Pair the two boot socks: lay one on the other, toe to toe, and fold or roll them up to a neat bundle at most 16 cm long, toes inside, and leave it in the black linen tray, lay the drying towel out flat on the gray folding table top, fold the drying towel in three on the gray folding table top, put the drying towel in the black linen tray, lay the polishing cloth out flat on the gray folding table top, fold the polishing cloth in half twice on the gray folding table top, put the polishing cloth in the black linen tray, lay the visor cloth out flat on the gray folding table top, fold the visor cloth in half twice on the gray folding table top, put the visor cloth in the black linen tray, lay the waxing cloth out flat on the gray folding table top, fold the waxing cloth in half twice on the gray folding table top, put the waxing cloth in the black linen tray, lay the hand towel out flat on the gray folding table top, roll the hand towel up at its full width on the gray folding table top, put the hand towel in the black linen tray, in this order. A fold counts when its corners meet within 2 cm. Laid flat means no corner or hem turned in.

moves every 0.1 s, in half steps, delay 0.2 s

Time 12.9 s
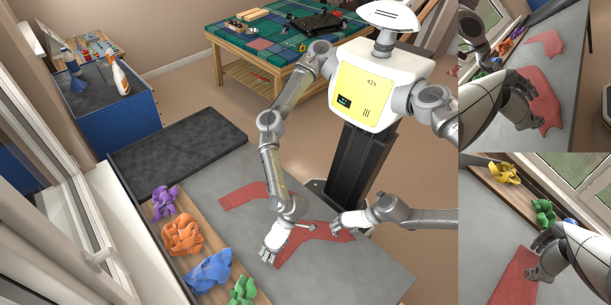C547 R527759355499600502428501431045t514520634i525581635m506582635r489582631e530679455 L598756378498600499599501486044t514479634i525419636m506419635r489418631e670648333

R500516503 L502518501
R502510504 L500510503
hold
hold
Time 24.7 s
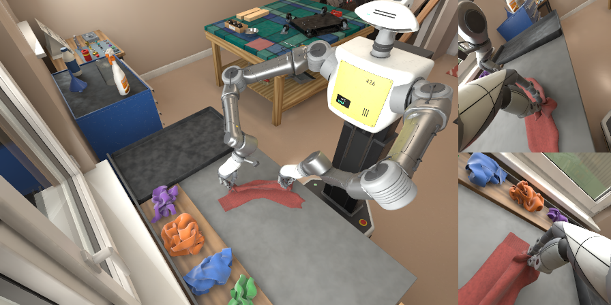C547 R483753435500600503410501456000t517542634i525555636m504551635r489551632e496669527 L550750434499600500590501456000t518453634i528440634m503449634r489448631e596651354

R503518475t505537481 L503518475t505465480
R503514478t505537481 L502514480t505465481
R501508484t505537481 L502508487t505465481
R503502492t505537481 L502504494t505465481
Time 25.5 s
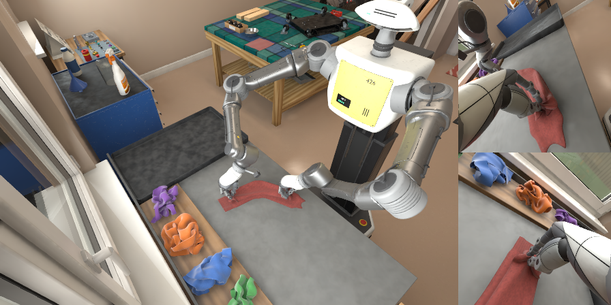C547 R484759427500600502410501456000t517542634i525555636m504551635r489551632e497673519 L549756426499600500590501456000t518453634i528440634m503449634r489448631e601655350

Rt505537481 Lt505465481
R503498500t505537481 L503498500t505465480
R504498498t505537481 Lt505465480
Rt505537481 Lt505465481
Rt505537481 L503500500t505465481
R503498500t505537481 Lt505465481
Rt505537481 Lt505465480
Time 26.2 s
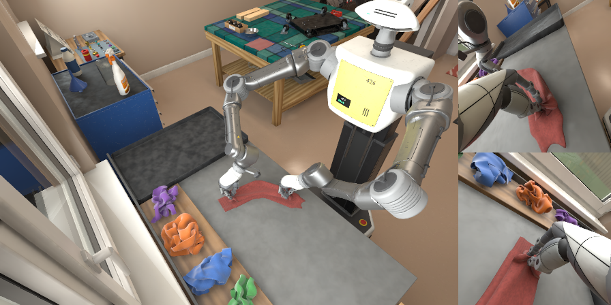C547 R484760426500600502410501456000t517542634i525555636m504551635r489551632e497673519 L550756426499600500590501456000t518453634i528440634m503449634r489448631e601655350

Rt505537481 Lt505465480
Rt505537481 Lt505465481
Rt505537481 Lt505465481
Rt505537481 Lt505465481
Rt505537481 Lt505465480
Rt505537481 Lt505465480
Rt505537481 Lt505465481
Rt505537481 Lt505465481
Rt505537481 Lt505465481
Rt505537481 Lt505465480
Rt505537481 Lt505465480
Rt505537481 Lt505465481
Rt505537481 Lt505465481
Rt505537481 Lt505465481
Rt505537481 Lt505465480
Rt505537481 Lt505465480
Rt505537481 Lt505465481
Rt505537481 Lt505465481
Rt505537481 Lt505465481
R502504494t505537481 L502504494t505465480
R502510487t505537481 L504512488t505465480
R501516484t505537481 L503516485t505465481
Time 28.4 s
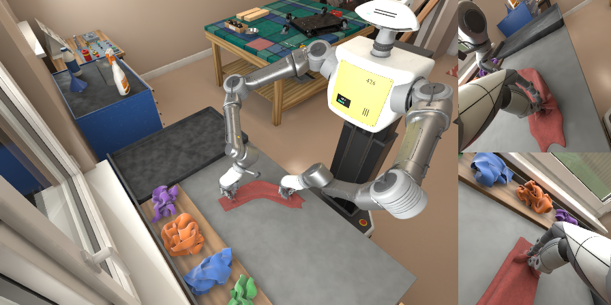C547 R484760426500600502410501456000t517542634i525555636m504551635r489551632e497673519 L550756426499600500590501456000t518453634i528440634m503449634r489448631e601655350

R503514485t505537481 L502514487t505465481
R503508492t505537481 L501510491t505465481
Rt505537481 Lt505465480
Rt505537481 Lt505465480
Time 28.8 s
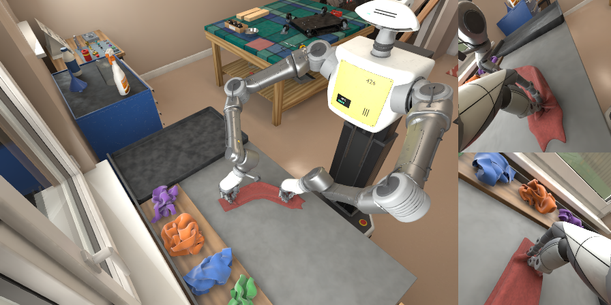C547 R484763423500600502410501456000t517542634i525555636m504551635r489551632e498676515 L550759423499600500590501456000t518452634i528439634m503449634r489448631e604657349

Rt505537481 Lt505465481
Rt505537481 Lt505465481
R500500500t505537481 L503498500t504465481i494517493m502508496
R498500499t502525488i497487494m501495496r500505500 L506498499t502477488i495510496m502502498r500495501
R496498499t499500497i499508499m502514500r500517502 L507500497t498504498i497494500m502485502r500482502
R494498498t496480500i501522500m501524501r500531502 L511500495t496525500i500481501m502472501r500473501
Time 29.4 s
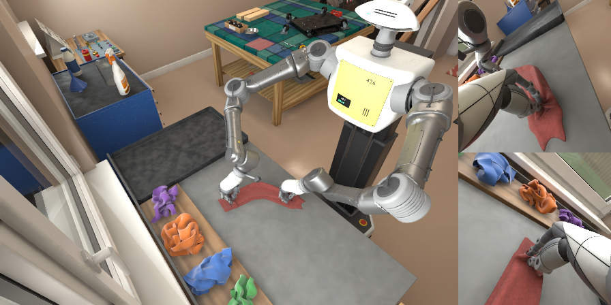C547 R484763423500600502410501456000t517542634i525555636m504551635r489551632e498676515 L550760423499600500590501456000t518452634i528439634m504448634r489448631e604658349

R492498497t496475500i499524500m502525501r500527500 L511500495t495531501i499480501m501473502r500479500
R493498495t496476501i499522500m501516500r500515498 L511498495t496527501i499481500m501479499r500490498
R492498497t498490500i499510499m501511499r500505498 L511498495t498511500i499493500m500492500r500494499
R494498498i500503500 L510498497t500502500i500499500m500498500
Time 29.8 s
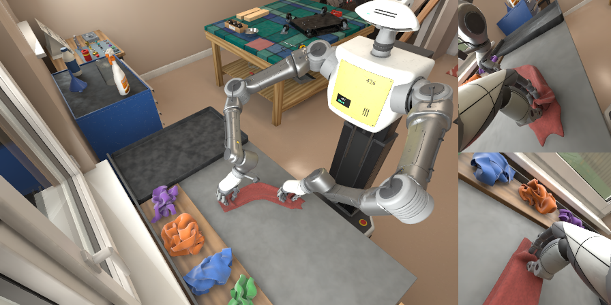C547 R482763422500600502410501456028t515528634i526573636m506572636r489579633e498676514 L551760422498600500590501456031t515471634i526423636m506424635r489423633e606658348

R494496498t500501500m500503500 L510500497i500502500r500496500
R493496495 L511500495i500502500e501496498
R493496495 L511498495
hold
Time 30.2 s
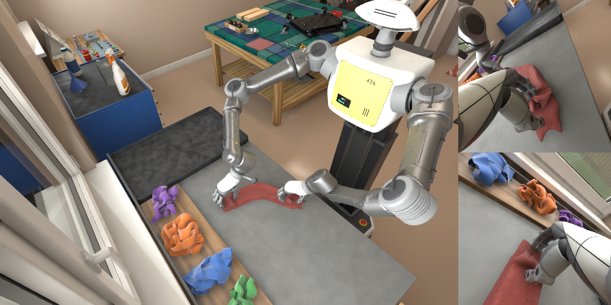C547 R481763422500600502410501456048t513518634i525583636m507583635r489583631e498676514 L553760421499600500590501456049t513482634i525416635m506417635r489417632e607658347

hold
hold
R502482501 L502480501
R502462501 L502462501
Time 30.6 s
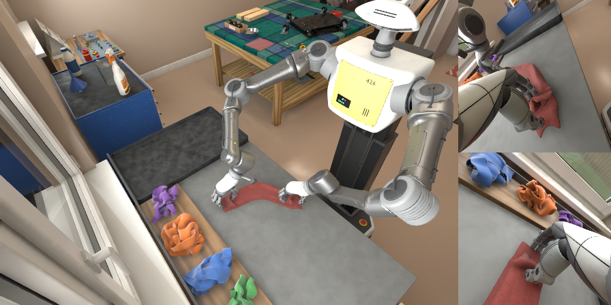C547 R480763421500600502410501456047t513519634i525582636m507582635r489583631e498675513 L554760420499600500590501456048t513481634i525417635m506417635r489417632e608657346

R503450500 L500452500
R504452501 L502454501
R504468501 L501470498
L501488498
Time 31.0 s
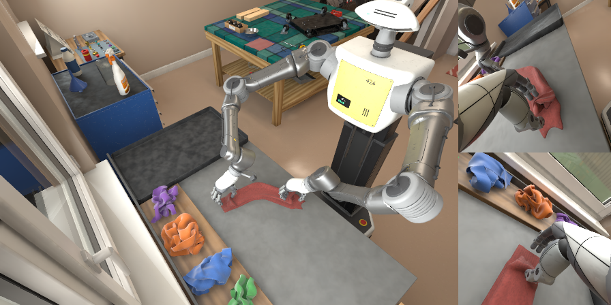C547 R479757421500600502410501456047t513519634i525582636m507582635r489583631e497672514 L554753420498600500590501456048t513481634i525417635m506417635r489417632e607652346

L502498501
hold
R502498501
hold
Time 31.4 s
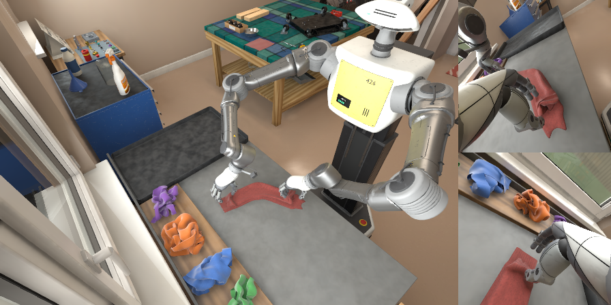C547 R480753421500600502410501456047t513519634i525582636m507582635r489583631e496670515 L554750420499600500590501456048t513481634i525417635m506417635r489417632e607648345

R503498502t500503500i500496499m500497500r500496500 L502500501t501497500i500503500m500503500r500504500
R507500505t501505500i500494499m500495500r500495500e503512502 L499502502t501495500i500505500m500505500r500505500
R511502508i500495500r500495500 L497504505i500505500m500505500r500505500
R519506511t501504500i500497500m500495500r500495500 L495506507t501496500i500505500m500505500r500506500
R519506511t500503500i500497500m500496500r500495500 L494508505t501497500i500505500m500505500
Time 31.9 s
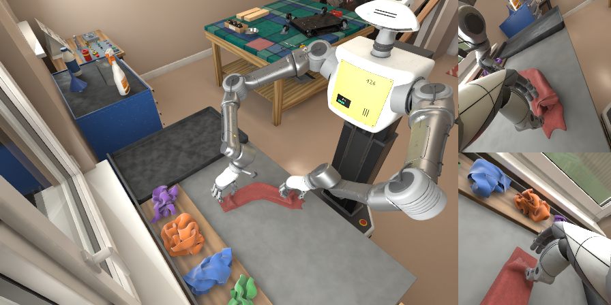C547 R480753421500600502410501456040t514522634i525578635m507579635r489580631e496670515 L554750420499600500590501456041t514478634i525421635m506421635r489421632e607649345

R516508511i500497500 L494510505t501497500
R513508509t500503500 L492510504m500501500
R513508506t500503500m500499500 L495510504t501488498i500507499m500503499
R509510504t501513498i499494499m500496499 L495510504t500499500i501500500m501500500
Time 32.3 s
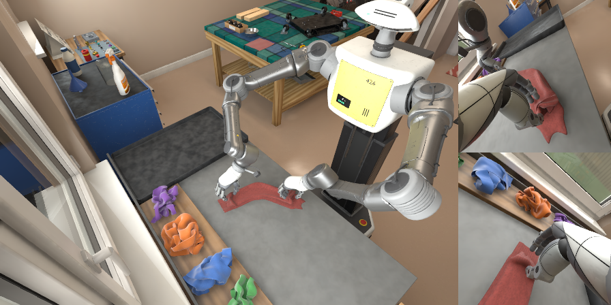C547 R484755424500600502410501456033t514525634i525574635m507574635r489574631e497672517 L552752421499600500590501456032t515474634i525426635m506426635r489426632e606650347

R506512502t500501500i500499500m500499500 L495512504t500495499i500503499m500502499
R503512502t500505499i500497499m500498499 L495512504t499505501i500496500m500499500
R502514501t499494501i500503501m500502501 L497514505e490510508
R502514501 L498512503i500497501m500499501
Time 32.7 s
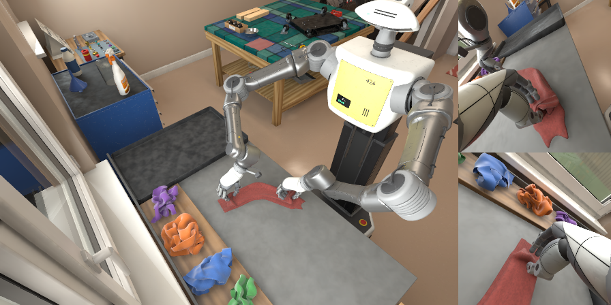C547 R485758424500600502410501456023t516532633i525571635m507572635r489574631e497673517 L550755422499600500590501456024t515469633i525429635m507427635r489426632e605653348

R502512501t499496501 L498510503
R502506501 L499506502
L502502501
hold
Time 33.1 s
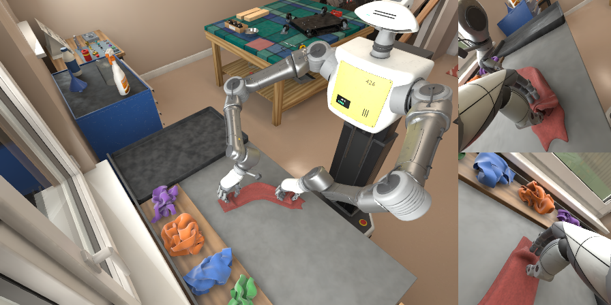C547 R485761424500600502410501456029t515528634i524573636m507574636r489574631e498675517 L549758423499600500590501456030t515473634i525426636m507426635r489426632e603655349

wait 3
R502500501 L502500501
R502502501 L502502501
R502502501 L502502501
R502502501 L503502500
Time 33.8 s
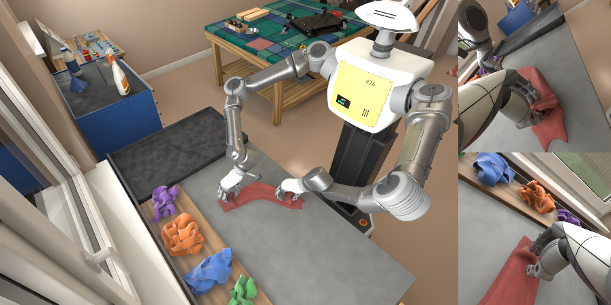C547 R485761424500600502410501456029t515528634i524573636m507574636r489574631e498676517 L549758423499600500590501456030t515473634i525426636m507426635r489426632e603656349

R502502501 L503502500
R503502500 L502502501
R503502500 L502502501
hold
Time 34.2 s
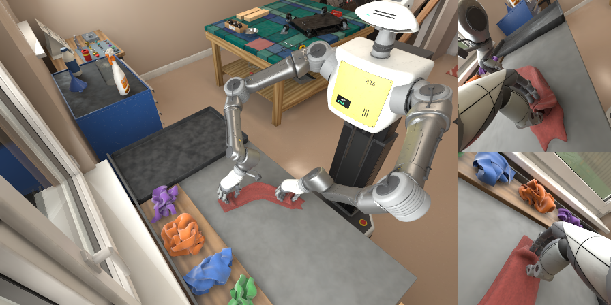C547 R485762425500600502410501456029t515528634i524573636m507574636r489574631e498676517 L549759423499600500590501456030t515473634i525426636m507426635r489426632e603656349

R502502501 L503502500
hold
L502500501
hold
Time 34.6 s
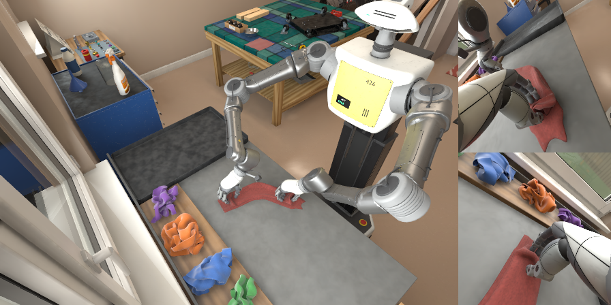C547 R485763424500600502410501456029t515528634i524573636m507574636r489574631e498677517 L549760423499600500590501456030t515473634i525426636m507426635r489426632e603657349

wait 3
R502500501 L502500501
R502502501 L502502501
L503502500
R503502500 L503502500
R503502500i501500500 L502502501
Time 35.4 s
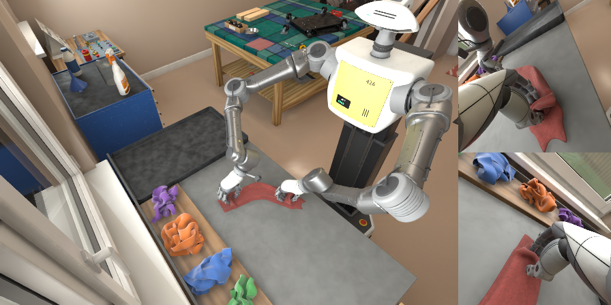C547 R485763424500600502410501456029t515528634i524573636m507574636r489574631e498677517 L549760423499600500590501456030t515473634i525426636m507427635r489426632e603658349

R503502502 L502502501
hold
R502502501i500501500 L500502500
hold
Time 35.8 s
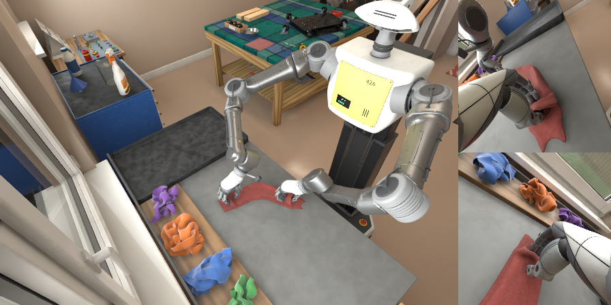C547 R485764424500600502410501456029t515528634i525573636m507574636r489574631e498677517 L549761423499600500590501456030t515473634i525426636m507427635r489426632e604658349

hold
Lm500499500
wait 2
Rt499496500i500505500m500504499r500504500 L504500498t500503500i500496499m500495500r500497500
R498502499t499492500i500509500m500509499r500507500 L508502496t499506500i500491499m500491500r500493500
R495502497t498487500i500514500m500513500r500510500 L511502495t498509500i500487499m500486500r500490500
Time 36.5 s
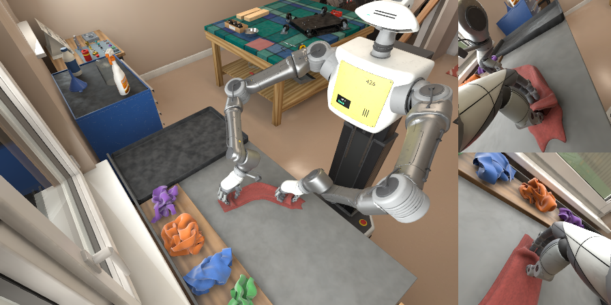C547 R485764424500600502410501456029t515528634i525573635m507574635r489574631e498677517 L549761423498600500590502456030t515473634i525427636m507427635r489426632e604659349

R492500497t497483499i500517499m500514500r500511500 L512500496t498511500i499484500m500483500r500489500
R494500498t497481499i500519499m500512501r500511500 L512500496t498511500i499483500m499481500r500489500
R494500498t497483498i500515498m500510500r500508500 L511502498t498511500i499482499m499482499r500489500
R494500498t498488499i500510499 L510502497t498510500i500484499m499484499r500490500
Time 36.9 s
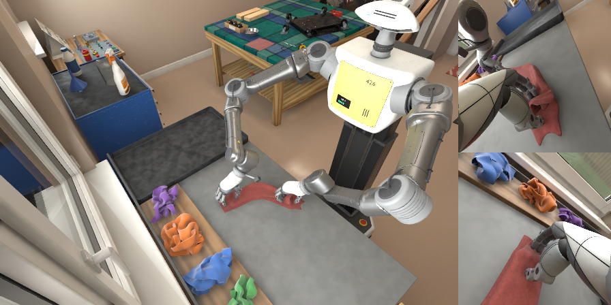C547 R483764424500600502410501456052t513518634i525586635m507586635r489584631e498677516 L551761422498600500590502456051t513481634i525414634m507414635r489416632e605659348

R494502498t499496500i500500501m500502500r500501500 L511500495m500489499
R493500495t501515501i500488502m500496500r500496500 L511500495m500494500
R493500495t502531499i499479501m500491500r500495500 L511502495i501503501m501500501
Rt503542494i499475498m500489499 L510502497i501509501m501503501
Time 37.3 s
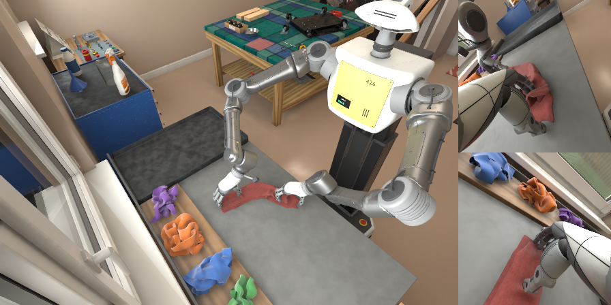C547 R482764423500600502410501456079t511501633i525600634m507593634r489592631e498677515 L553761421498600500590502456084t511494634i524394634m506394634r489403632e607659347

Rt502533494i499480498m500489499r500496500 Li500511502m501507502
Rt500516496i500488498m500489499r500494500 Li500510501m500509501
Rt498499501i500495500m500491500r500491500 Li500508501m500509502
Rt497493503i500499501m500494501r500489500 Li500507501m500509501
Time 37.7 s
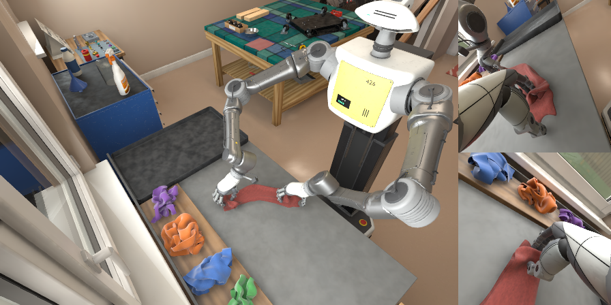C547 R481764423500600502410501456022t517539630i524574634m507581634r489587631e498677515 L554761420498600500590502456083t511495634i525399635m507393634r489402632e609660346

Rt497492503i500501501r500489500 Lm500508501
Rt498494502m500498501r500490500 Li500504500m500508500
R500500500t498495502m500498501r500493500 Li500502500
Rt499496501 Lm500505500
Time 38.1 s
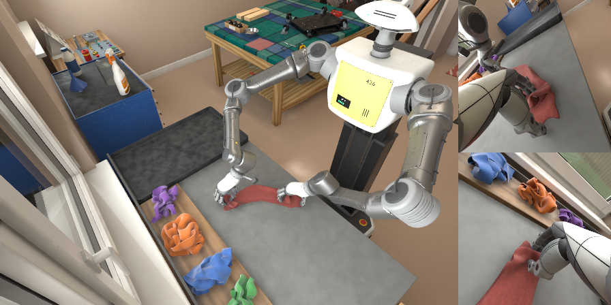C547 R481764423500600502410501456018t516537632i524570634m507572634r489574631e498677515 L554761420498600500590502456076t511495634i525405636m506401635r489402632e609660346

Ri501500501r500498500 Li500500499
Rt499497501r500498500
R503494502t499497501i501501501r500499500 L503496500t500499500i500503500m500505500r500503500
R503484502t499494501i500504500m500504500r500505500 L503484500t501495499i500505500r500504500
R502468501t499493501i500506500m500507500r500511500 L503468502t501492500m500505500r500504500
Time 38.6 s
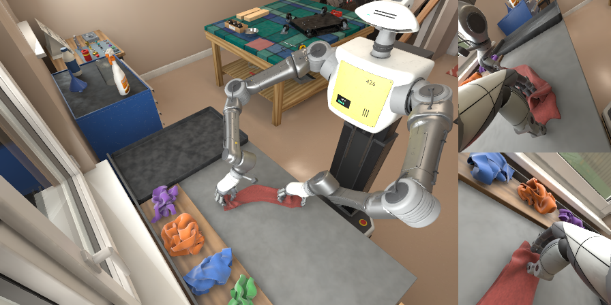C547 R481764422500600502410501456022t516532633i525571635m506570635r489567632e498677515 L554761420498600500590502456074t511495634i525406635m506404635r489402632e609660346

R500452500t499493500i500506500m500508500r500511500 L503452502t501497500m500504500r500504500
R500446503i500504500 L506446499t501496500r500505500
R495448507r500503500 L507448493t500495500i500504500r500507500e498446496
R488452511t500499500 L514452483t500499500i500500501r500501500
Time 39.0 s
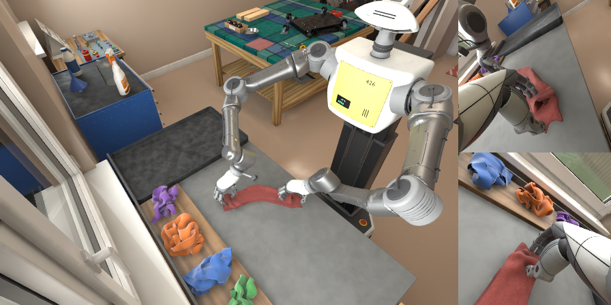C547 R481758422500600502410501456035t514525634i525576635m507577635r489576632e497673516 L554755420498600500590502456062t512489634i525411635m506410635r489407632e609654345

R480456518 L521456471t500499500r500500499
R479462519 L526464467t500501500i500498500r500499500
R480470518 L523474470
R486482512 L515482479
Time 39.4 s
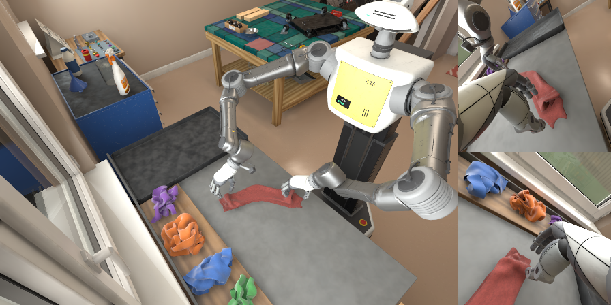C547 R478749425500600502410501456040t514523634i525578635m507579635r489579632e495667519 L557745417498600500590502456059t512487634i525412636m506411635r489411631e612644343

L509492491
hold
L502500501
hold
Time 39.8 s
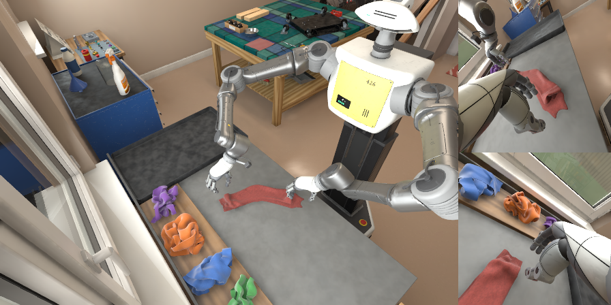C547 R475744427500600502410501456040t514523634i525578635m507579635r489579632e494664522 L560741412498600500590502456059t512487634i525411635m506411635r489411632e618639340

Lt500497500i500496500m500499500
Lt504476501i501482498m500487502r500495500
Lt509447494i502461490m500460499r498478499
Lt514426478i503450479m499438485r496454490
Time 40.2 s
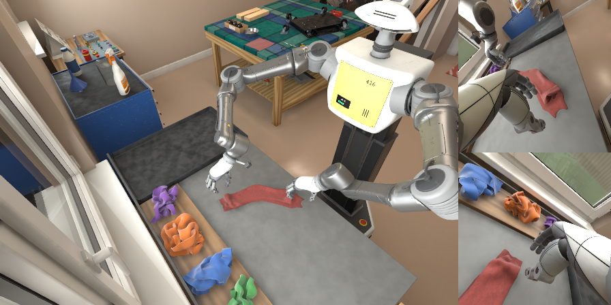C547 R475745427500600502410501456040t514523634i525578635m507579635r489579632e494664522 L560741412499600500590501456059t513485634i525409635m506411635r489411632e618639340

Lt514433468i503455474m498445479r494449482
Lt509460474r495463481
Lt504485487i501487488m499489491r497482487
Lt501498498i499500500m500498498
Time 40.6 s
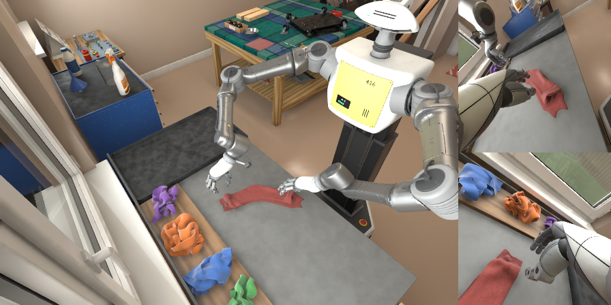C547 R475745427500600502410501456040t514523634i525578635m507579635r489579632e494664522 L560741412499600500590501456042t527408613i528353612m505345621r484360620e618639340

Lt499506502i493523519m499522513r500508506
Lt497521498i489559532m499574516r502552519
Lt495540487i492587525m501605481r505595496
Lt494545481i497576509m503584452r507592455
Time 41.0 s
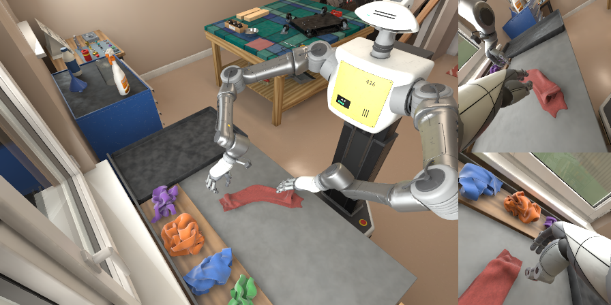C547 R475745427500600502410501456040t514523634i525578635m507579635r489579632e494664522 L560741412499600500590501456030t529403607i524359619m504354626r482356616e618639340

Lt496533484i500544498m502538451r506553447
Li500517497
Lt500504499m501501492r500501491
Lt500502499i500505499r500500494
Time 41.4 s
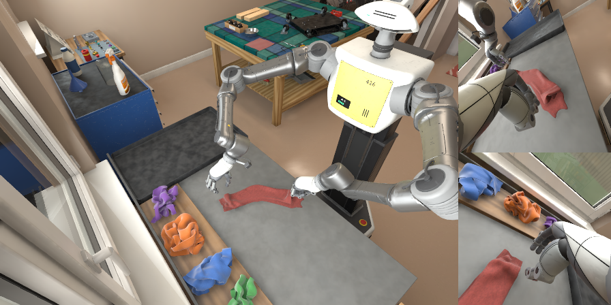C547 R475745427500600502410501456040t514523634i525578635m507579635r489579632e494664522 L560741412499600500590501456000t523449589i518443636m506452585r489457580e618639340

R506498502500498500500t500503500i500497500m500497500r500496500 L503500502499500502500r500499495
R514498505500492500500t501507500i500494500m500493500r500492500 L506502502502500504500t500501498
R525498510500482500500t502510500i500491500m500490500r500490500 L509506504504500508500
R534498511500474500500t501504500i500496500m500496500r500496500 L511512508505500511500
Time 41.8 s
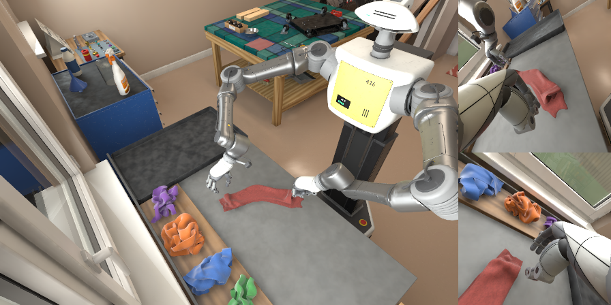C547 R475745427500600502411501455037t514524634i525577635m507577635r489577632e494664522 L561741412498600500590502456000t522452587i519449634m507453580r490457572e618640340

R540500513500470500500t500508498i499495499m500498499r500496500 L515514510506500512500
R541500514500470500500t500499500i500499500m500499500 L516514509506500512500
R540502513500470500500t500502500i500496500m500496500r500497500 L514512508508500513500
R539502510498470499500 L511514508508500513500
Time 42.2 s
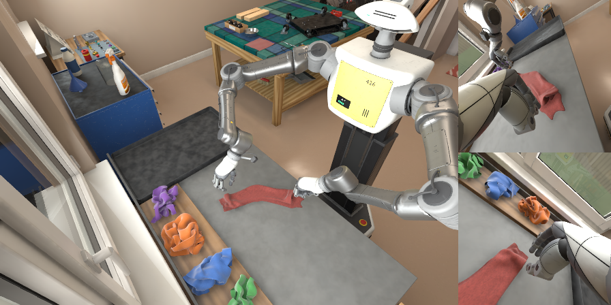C547 R482745430499600502421501438021t516533633i524569635m507571635r489569632e494663527 L563744414491599504589510456000t522453587i519450634m507453580r490457571e624648337

R539502510498468499500t500502501m500497500 L511516508506500512500
R538502512500468500500t500502500m500499500 L510514507505500513500
R538504512501470498500t501515495i499492497m500496498 L508514506507500515500
R536504511501470498500t500501500i500500501m500499500 L508514506508500513500e547550503
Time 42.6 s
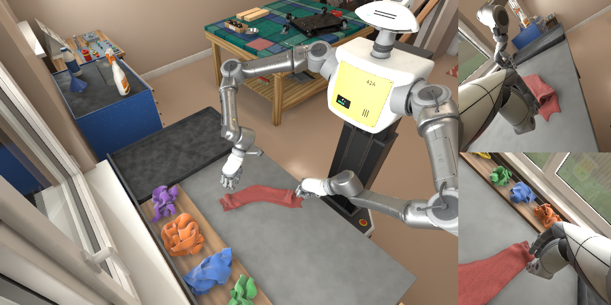C547 R490746432498600502437500422017t516533634i525567635m506567635r489567632e494661532 L565747415482598508588520456000t522452587i519450634m507453580r490457571e634659336

R538504509498468499500t500503500i500499500 L507514505508500513500
R536506508498468499500t500508498i500496499m500498500 L504514505508500513500
R536508508500472500500t499497501i500502500m500501500 L502514504506500512500
R535506505500474500500m500501501 L502514501503500510500
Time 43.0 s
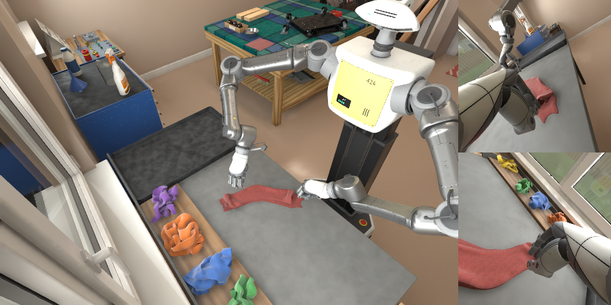C547 R497747435498600501457500410010t517539633i524564635m507566635r489567632e494659535 L565750416473595513585530458000t522452587i519450634m507453580r490457571e643669336

R537508506501476498500m500502501 L502514501503500507500
R539510508500478497500 L500514503504500505500
R540512506500480497500 L499514504504500505500
R538512505500480500500 L497514505
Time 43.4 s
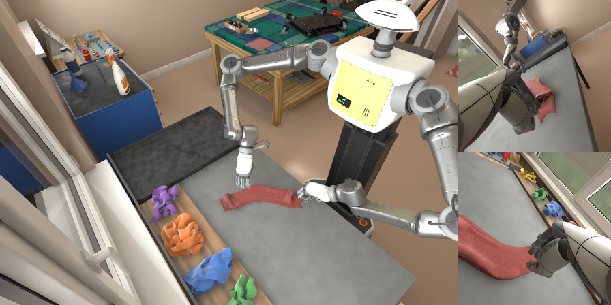C547 R504749436497600501475501403014t516536634i524566635m507566635r489567632e494658536 L565753417467593516583536458000t522452587i519450634m507453580r490457571e651678338

R538514502500480500500 L497514505502500504500
R532516503500480500500 L497512505502500504500
R527518504500480500500e493482471 L497510505502500504500
R519516501500480500500e490464459 L495508507502500504500
